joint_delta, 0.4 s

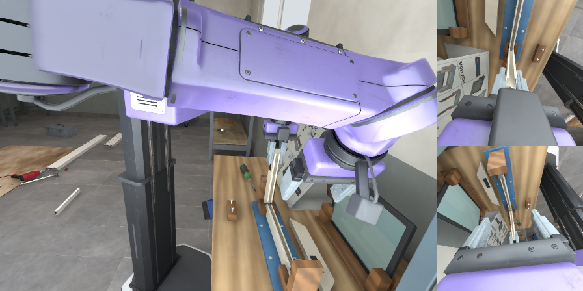R joints 97 64 76 101 -31 -91 -57, 463 -228 285, -21 46 -86, -91 -41 0, 85. L joints 111 24 57 122 -66 -70 44, 360 48 214, 0 -1 -100, -91 -41 0, 22. Torso joints 837. Base. Camera 429 -604 496, -35 86 -37, 92 40 5

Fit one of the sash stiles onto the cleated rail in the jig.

R500499500499500500501500 L492492490495483509505479 B500500500
